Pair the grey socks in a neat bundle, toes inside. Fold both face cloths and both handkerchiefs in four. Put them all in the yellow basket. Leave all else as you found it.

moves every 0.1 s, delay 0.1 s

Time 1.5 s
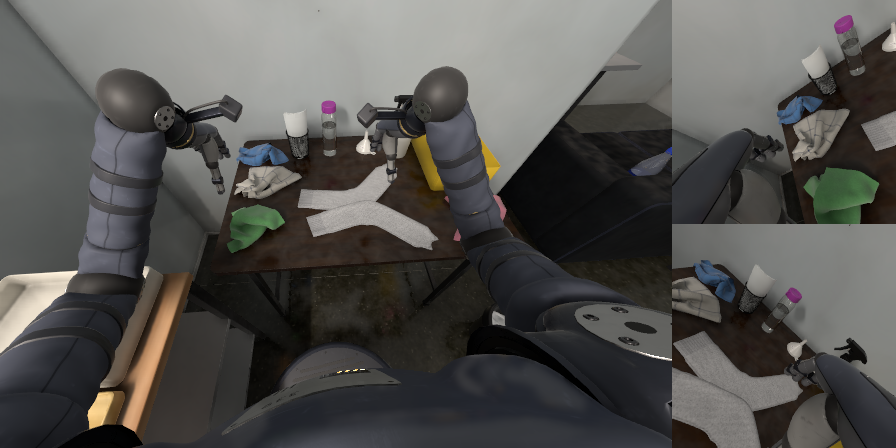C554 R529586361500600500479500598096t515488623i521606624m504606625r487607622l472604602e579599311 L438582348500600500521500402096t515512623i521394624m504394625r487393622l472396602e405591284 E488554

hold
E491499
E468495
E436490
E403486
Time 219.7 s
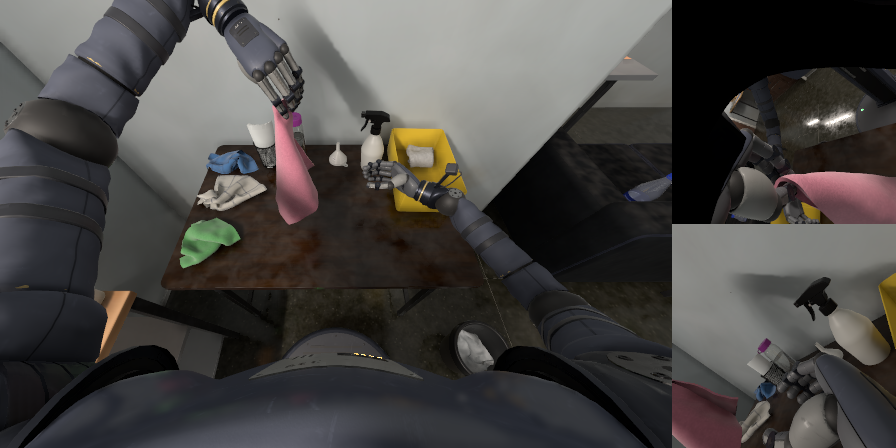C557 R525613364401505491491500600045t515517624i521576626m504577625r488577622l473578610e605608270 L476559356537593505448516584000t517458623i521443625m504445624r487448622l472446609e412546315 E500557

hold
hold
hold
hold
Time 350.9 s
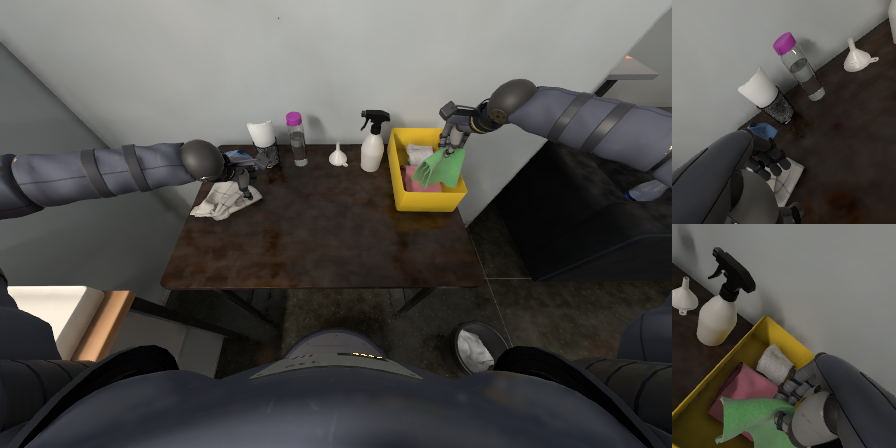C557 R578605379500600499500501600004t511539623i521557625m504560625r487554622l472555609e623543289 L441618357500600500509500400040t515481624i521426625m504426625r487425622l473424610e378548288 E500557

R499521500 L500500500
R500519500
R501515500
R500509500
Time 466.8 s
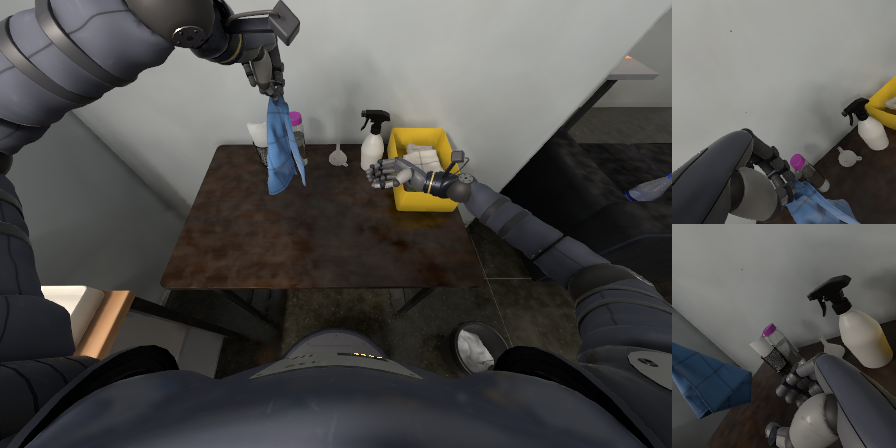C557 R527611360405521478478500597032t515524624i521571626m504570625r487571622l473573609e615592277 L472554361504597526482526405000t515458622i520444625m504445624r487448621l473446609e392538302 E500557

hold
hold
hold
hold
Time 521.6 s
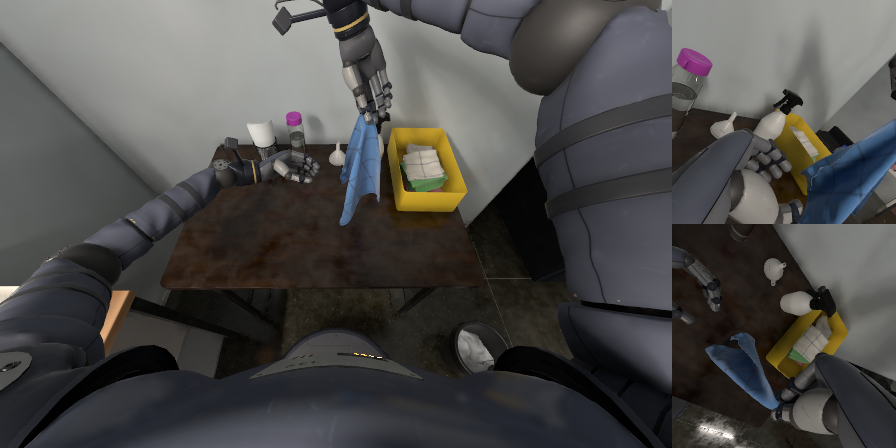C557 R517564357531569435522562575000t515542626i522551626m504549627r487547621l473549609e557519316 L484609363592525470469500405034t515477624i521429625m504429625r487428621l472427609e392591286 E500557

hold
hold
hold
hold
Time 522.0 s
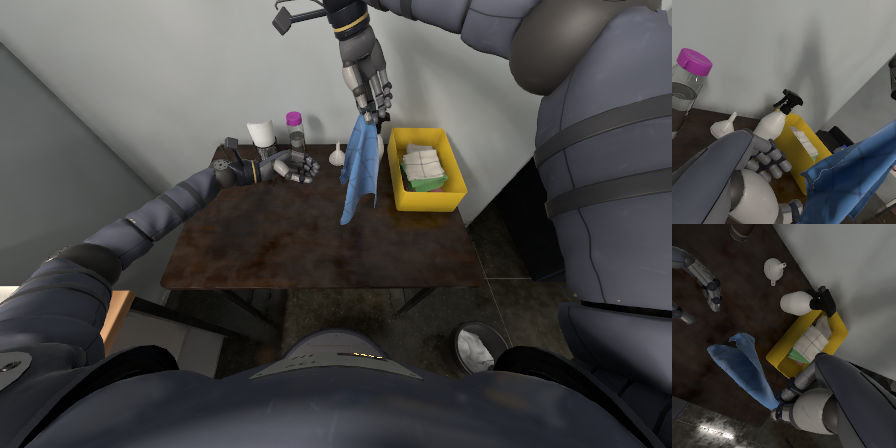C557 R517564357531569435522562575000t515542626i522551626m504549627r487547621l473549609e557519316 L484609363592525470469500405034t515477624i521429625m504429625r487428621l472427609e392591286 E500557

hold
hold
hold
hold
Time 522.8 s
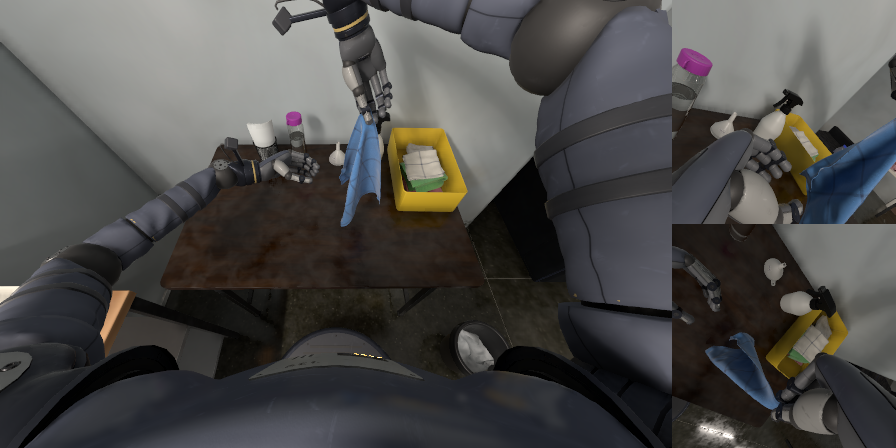C557 R517564357531569435522562575000t515542626i522551626m504549627r487547621l473549609e557519316 L484609363592525470469500405034t515477624i521429625m504429625r487428621l472427609e392591286 E500557

hold
hold
hold
hold
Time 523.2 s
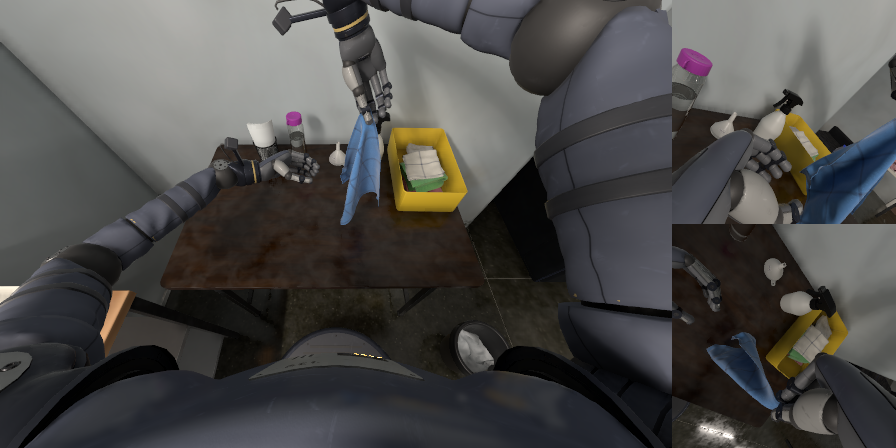C557 R517564357531569435522562575000t515542626i522551626m504549627r487547621l473549609e557519316 L484609363592525470469500405034t515477624i521429625m504429625r487428621l472427609e392591286 E500557

hold
hold
hold
hold
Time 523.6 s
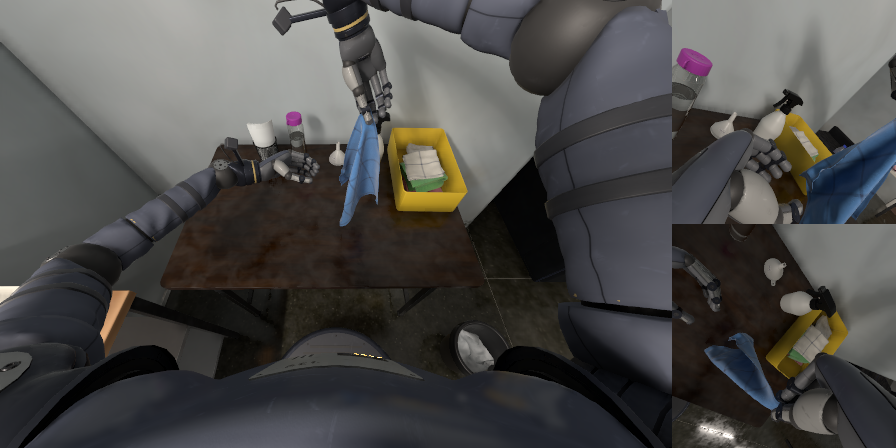C557 R517564357531569435522562575000t515542626i522551626m504549627r487547621l473549609e557519316 L484609363592525470469500405034t515477624i521429625m504429625r487428621l472427609e392591286 E500557

hold
hold
hold
hold
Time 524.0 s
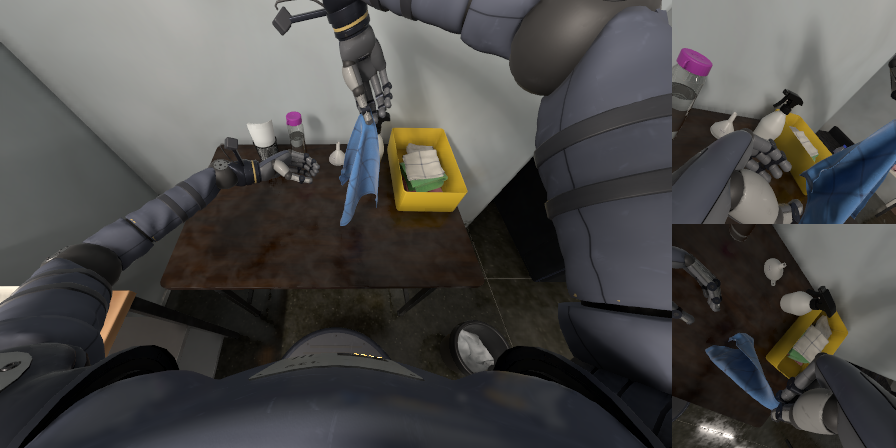C557 R517564357531569435522562575000t515542626i522551626m504549627r487547621l473549609e557519316 L484609363592525470469500405034t515477624i521429625m504429625r487428621l472427609e392591286 E500557

hold
hold
hold
hold
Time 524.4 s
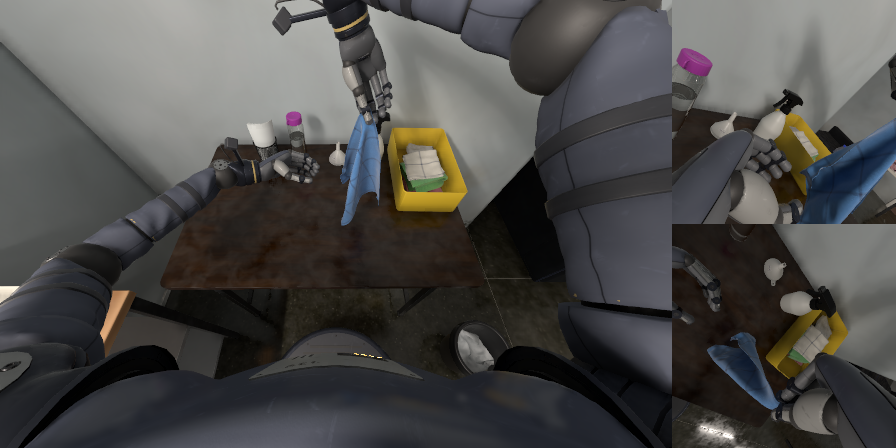C557 R517564357531569435522562575000t515542626i522551626m504549627r487547621l473549609e557519316 L484609363592525470469500405034t515477624i521429625m504429625r487428621l472427609e392591286 E500557

hold
hold
hold
hold
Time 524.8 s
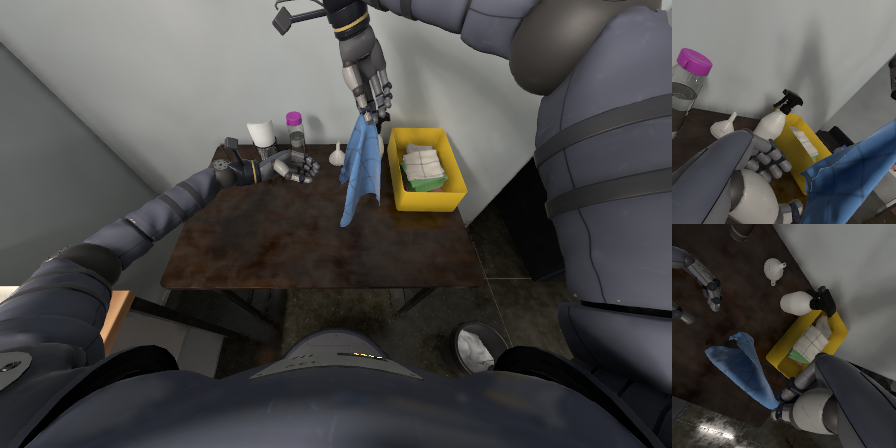C557 R517564357531569435522562575000t515542626i522551626m504549627r487547621l473549609e557519316 L484609363592525470469500405034t515477624i521429625m504429625r487428621l472427609e392591286 E500557

hold
R500499499500502500500
R499500499500504500500
R498500499500506500500e497496498
R498500499500508500500
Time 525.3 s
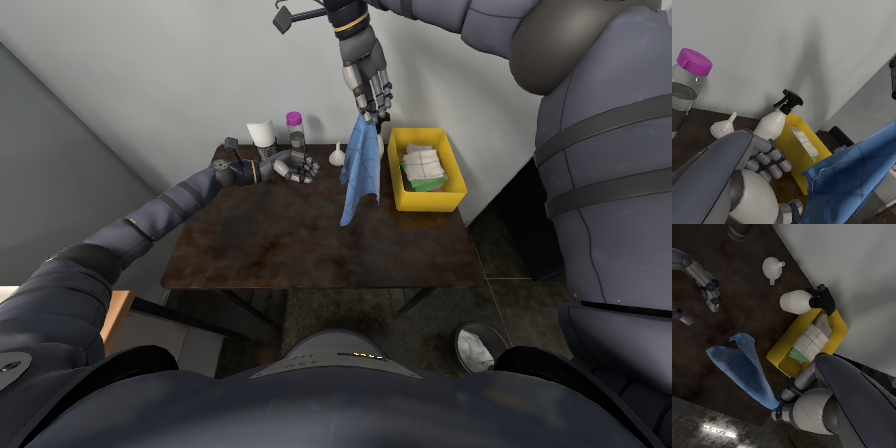C557 R517564356528569433525562574000t515542626i522551626m504549627r487547621l473549609e556518316 L484609363592525470469500405034t515477624i521429625m504429625r487428621l472427609e392591286 E500557

R498499498500509500500e496495498
R498500498500510500500 Le498496501
R497499499500510500500
R497500498500510500500
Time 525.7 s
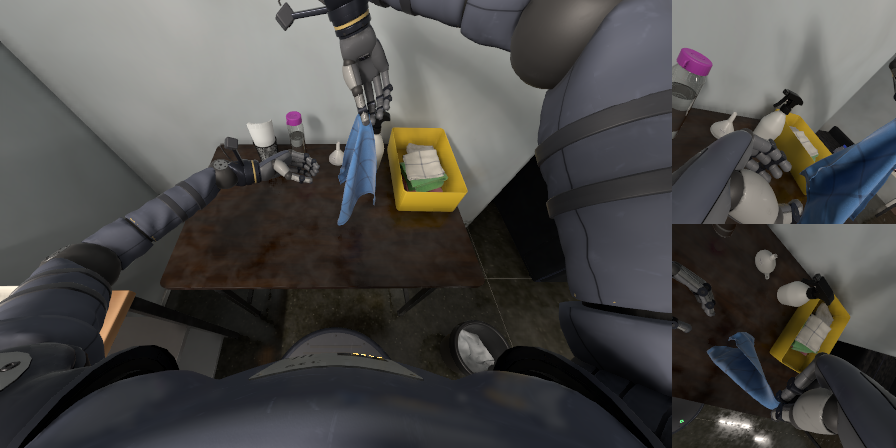C557 R516564356520569430534562571000t515542626i522551626m504549627r487547621l473549609e555517315 L484609363592525470469500405034t515477624i521429625m504429625r487428621l472427609e392590287 E500557

R498500498500510500500
R498500498500511500500
R498500498500511500500
R498500498500510500500
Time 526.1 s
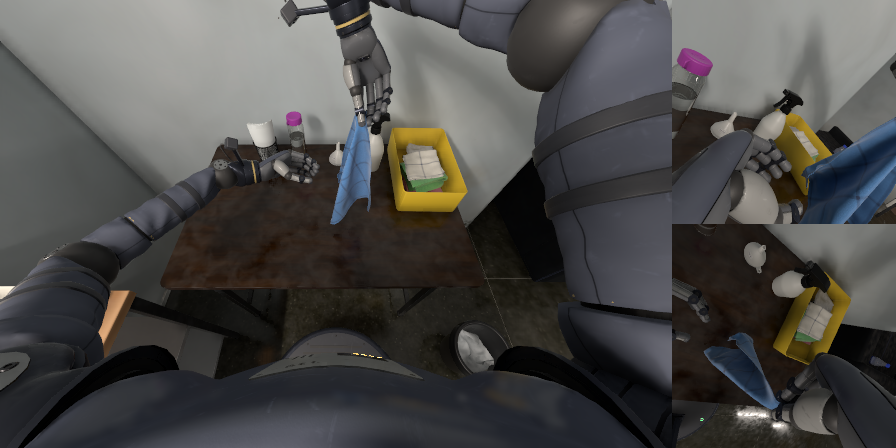C557 R514564355507569428546562564000t515542626i522551626m504549627r487547621l473549609e555518316 L484609363592525470469500405034t515477624i521429625m504429625r487428621l472427609e392590287 E500557

R497500498500510500500
R497500498500510500500
R498500498499510500500
R498500498499510500500e501498498
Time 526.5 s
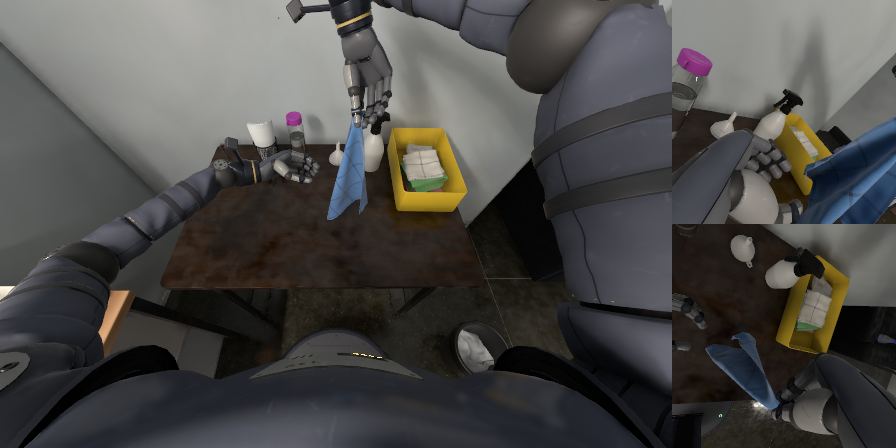C557 R512564354495569428555562556000t515542626i522551626m504549627r487547621l473549609e555519316 L484609363592525470469500405034t515477624i521429625m504429625r487428621l472427609e392590287 E500557

R498499498500510500500
R498499497500510500500
R498500497500510500500
R498500498500510500500
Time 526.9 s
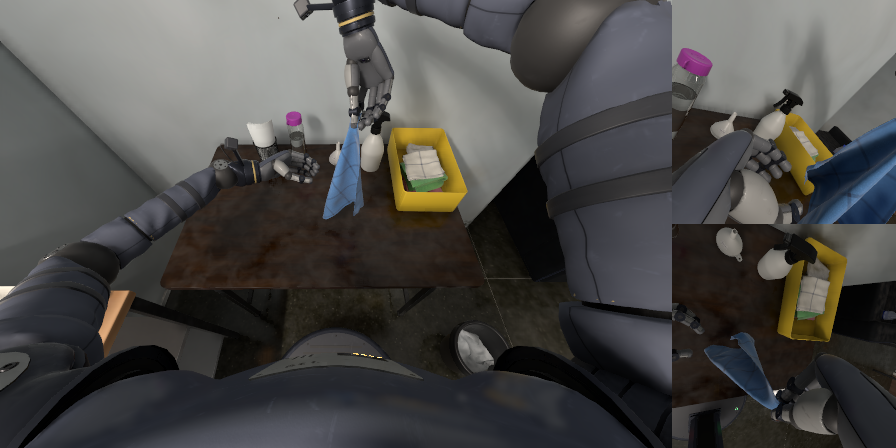C557 R511564353486569429562562547000t515542626i522551626m504549627r487547621l473549609e556518316 L484609363592525470469500405034t515477624i521429625m504429625r487428621l472427609e392590287 E500557

R498499498500510500500
R498500498500509500500
R498500498500507500500
R499500499500505500500
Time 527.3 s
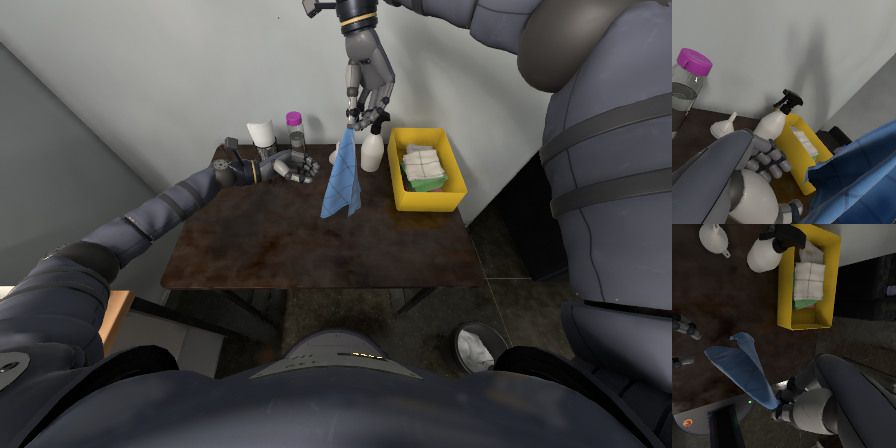C557 R509564352474569432569562537000t515542626i522551626m504549627r487547621l473549609e558518316 L484609363592525470469500405034t515477624i521429625m504429625r487428621l472427609e392590287 E500557

hold
hold
R500500499
hold
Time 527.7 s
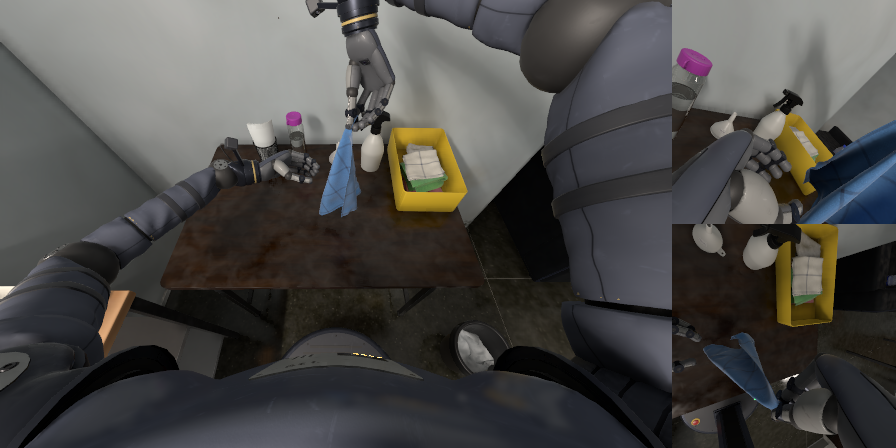C557 R509564352472569433570562534000t515542626i522551626m504549627r487547621l473549609e559518316 L484609363592525470469500405034t515477624i521429625m504429625r487428621l472427609e392590287 E500557

hold
hold
hold
hold
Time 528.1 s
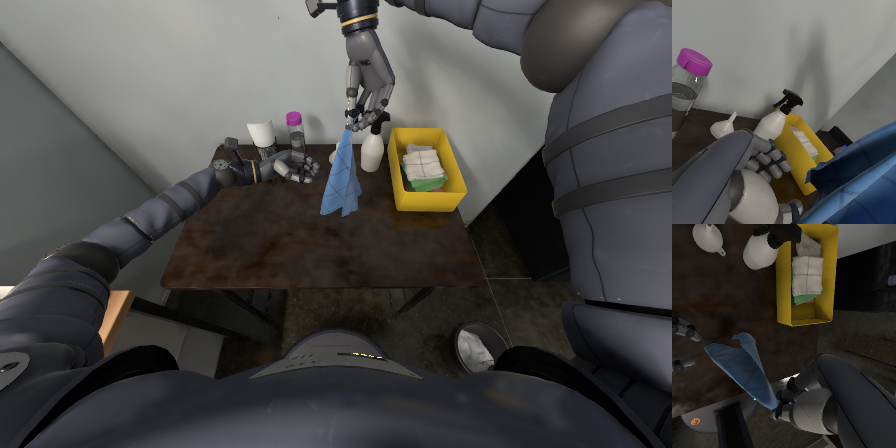C557 R509564352472569433570562535000t515542626i522551626m504549627r487547621l473549609e559518316 L484609363592525470469500405034t515477624i521429625m504429625r487428621l472427609e392590287 E500557

hold
hold
hold
hold
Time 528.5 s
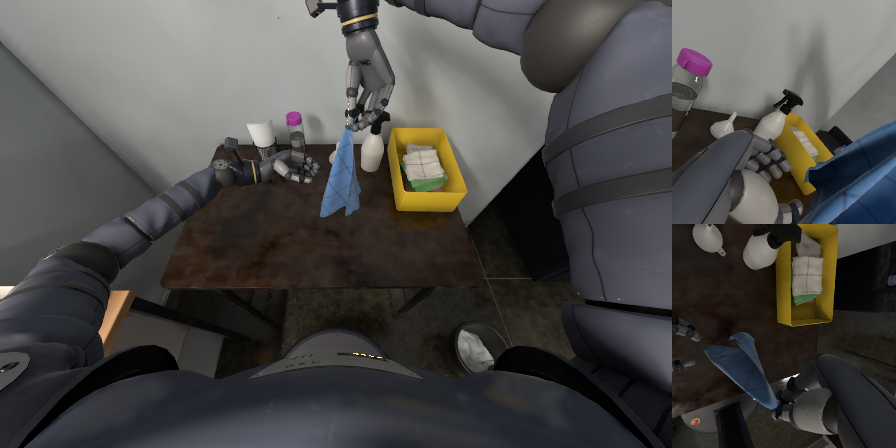C557 R509564352472569433570562535000t515542626i522551626m504549627r487547621l473549609e559518316 L484609363592525470469500405034t515477624i521429625m504429625r487428621l472427609e392590287 E500557

hold
hold
hold
hold
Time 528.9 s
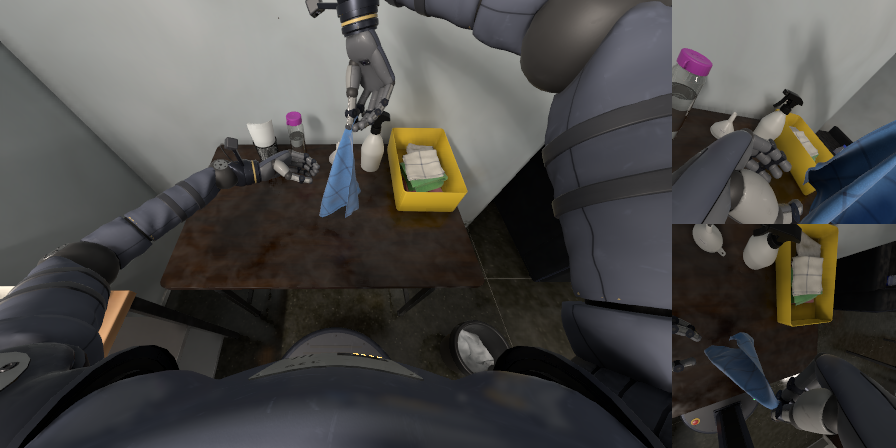C557 R509564352472569433570562535000t515542626i522551626m504549627r487547621l473549609e559518316 L484609363592525470469500405034t515477624i521429625m504429625r487428621l472427609e392590287 E500557

hold
hold
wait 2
Lt500501500i500499500m500499500r500499500l500499500
L503499502500500502500
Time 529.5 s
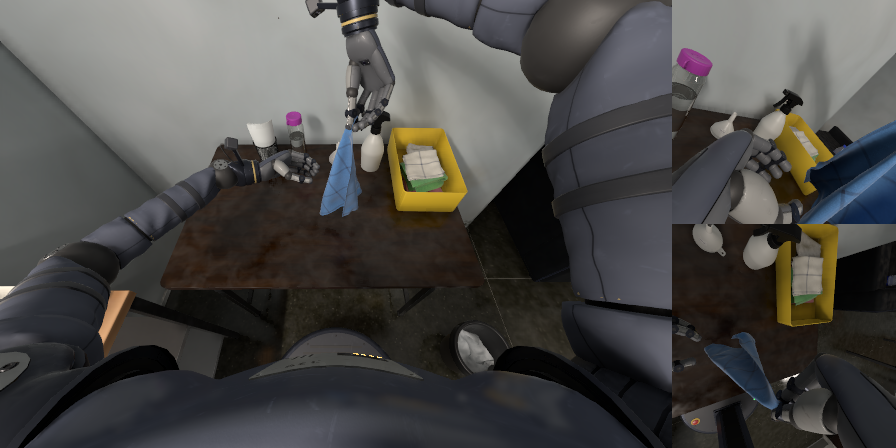C557 R509564352472569433570562535000t515542626i522551626m504549627r487547621l473549609e559518316 L484609363592525470469500405034t515477624i521429625m504429625r487428621l472427609e392590287 E500557

L506498505501500503500l500499500
L510497508502500504500
L512497509502500506500
L514497509502500506500
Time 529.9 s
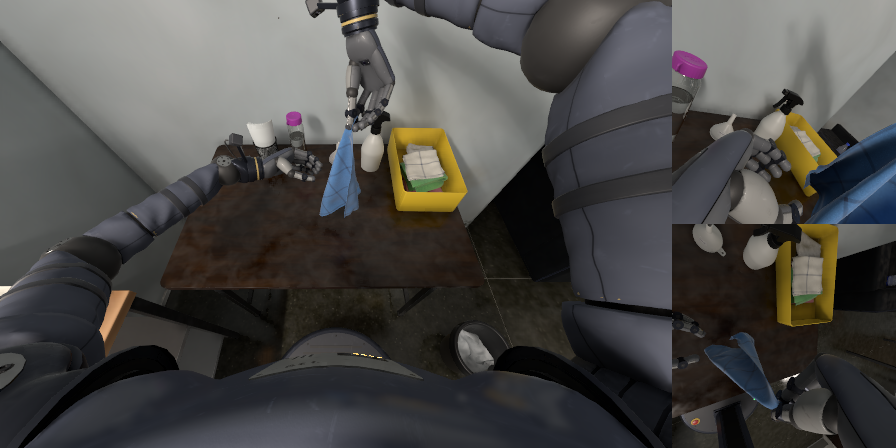C557 R509564352472569433570562535000t515542626i522551626m504549627r487547621l473549609e559518316 L487608366590531470469500405035t515478624i521428625m504428625r487427621l472426609e394587291 E500557

L515497508502500506500
L514498507502500505500
L514498505501500504500
L515499503501499503500
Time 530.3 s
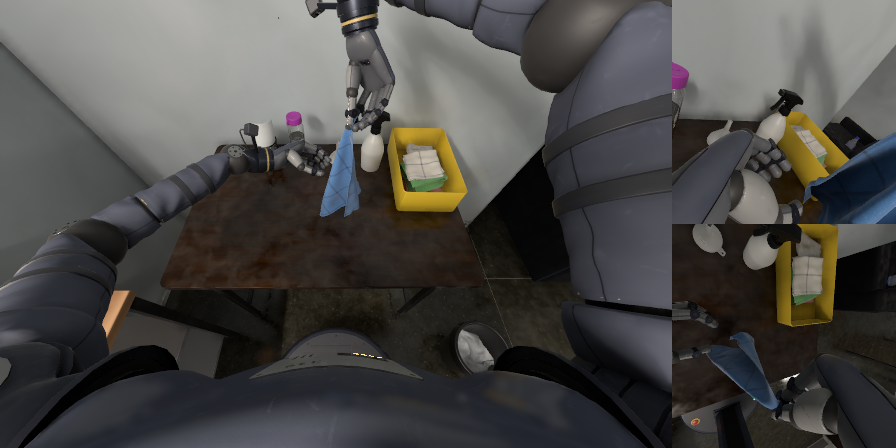C557 R509564352472569433570562535000t515542626i522551626m504549627r487547621l473549609e559518316 L494608369588538471468500405035t515478624i521428625m504428625r487427621l472426609e397583296 E500557

L515500502501499502500
L515501500
L514503498
L514505497
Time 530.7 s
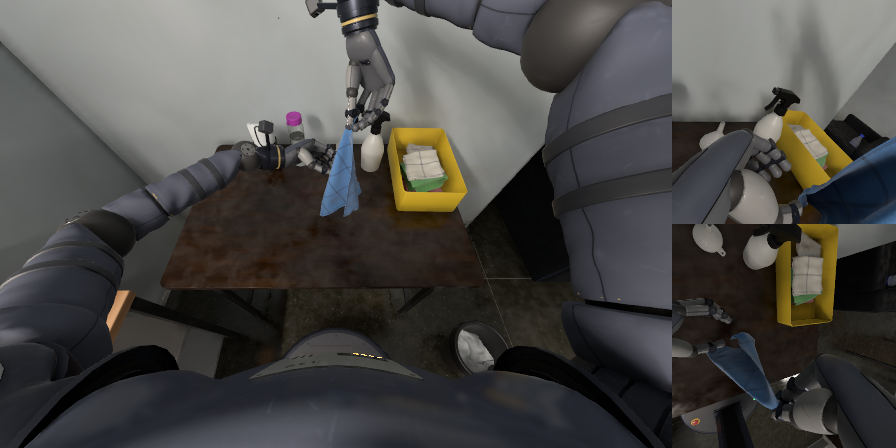C557 R509564352472569433570562535000t515542626i522551626m504549627r487547621l473549609e559518316 L499608370587541472469500405035t515478624i521428625m504428625r487427621l472426609e400583299 E500557

L514506496
L513507495
L512507494
L510506494e503500502
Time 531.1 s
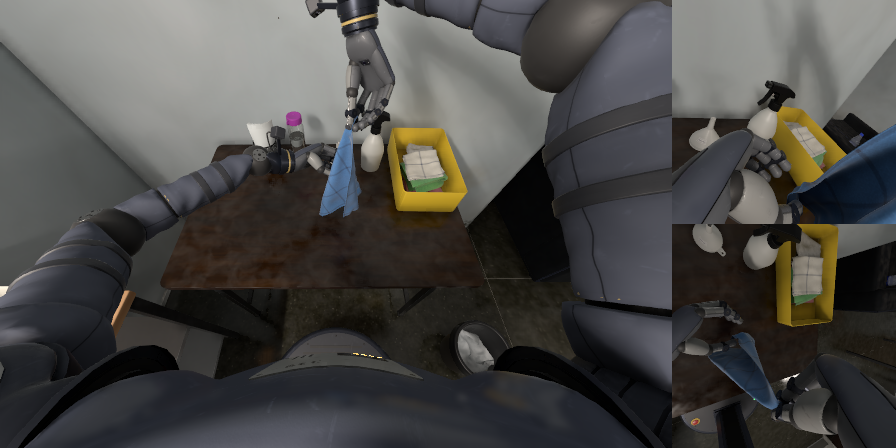C557 R509564352472569433570562535000t515542626i522551626m504549627r487547621l473549609e559518316 L506611368587541472469500405035t515478624i521428625m504428625r487427621l472426609e403584300 E500557

L507505495e502499502
hold
hold
hold
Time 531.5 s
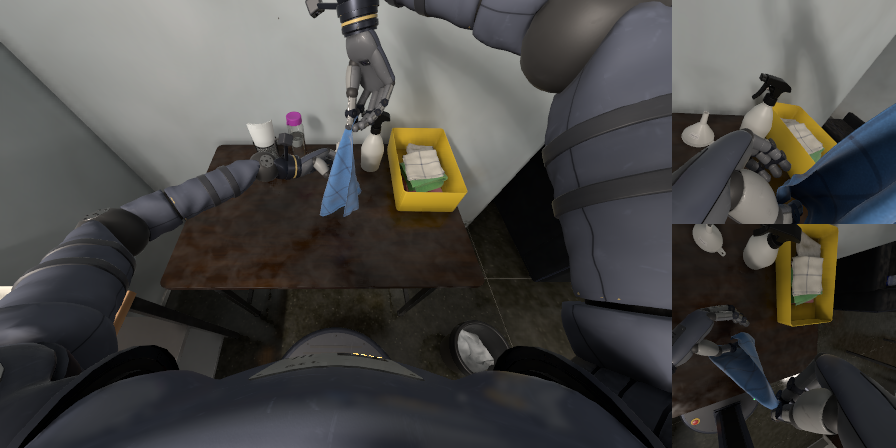C557 R509564352472569433570562535000t515542626i522551626m504549627r487547621l473549609e559518316 L509612366587541472469500405035t515478624i521428625m504428625r487427621l472426609e403584301 E500557

L500498499
L500496499t500497500i500503500m500503500r500503500l500503500
L499495498t501495500i500502500m500501500
L500495498t500498500i500503500m500503500l500502500
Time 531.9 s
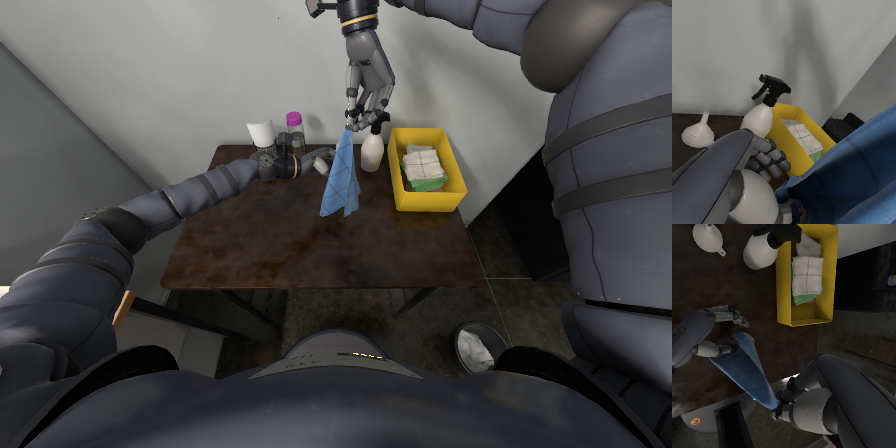C557 R509564352472569433570562535000t515542626i522551626m504549627r487547621l473549609e559518316 L509611366587541472469500405033t515477624i521429625m504429625r487429621l472427609e403584301 E500557

L500497499t500496500
Lt500501500i500501500m500501500
hold
Lt500497500i500504500m500504500r500504500l500504500
Lm500505500l500505500
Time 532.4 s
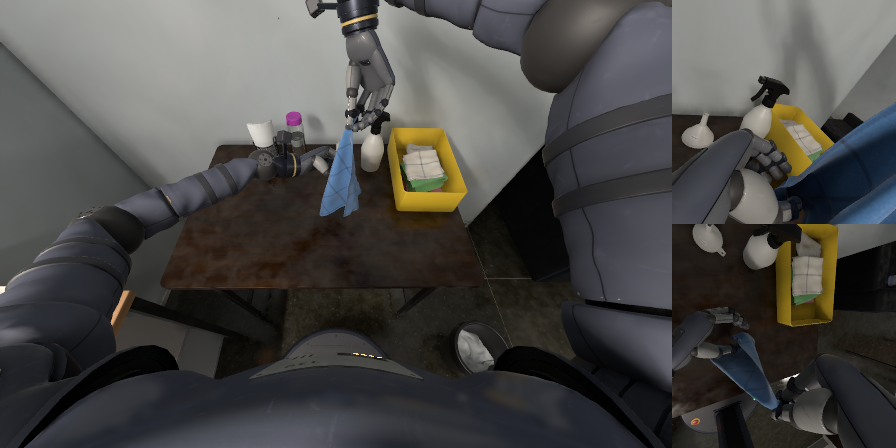C557 R509564352472569433570562535000t515542626i522551626m504549627r487547621l473549609e559518316 L508610366587541472469500405029t515475624i521431625m504431625r487430621l472428609e402583301 E500557

Lt500496500i500505500m500505500r500505500l500505500
Lt500497500i500502500m500501500
Lt500493498i500504499m500502499
Lt500499500i500501500m500501500
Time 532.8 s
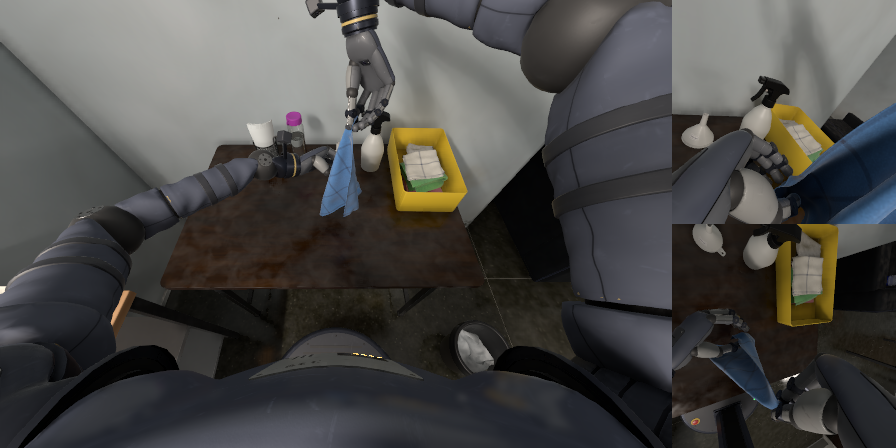C557 R509564352472569433570562535000t515542626i522551626m504549627r487547621l473549609e559518316 L508610366587541472469500405019t515470624i521436625m504435625r487436621l472433609e402583301 E500557

Lt500496499i500503500m500503500r500506500l500506500
Lt500499501i500503500m500504500r500505500
Lt500498501i500504500m500505500r500505500
Lt500498501i500504500m500504500
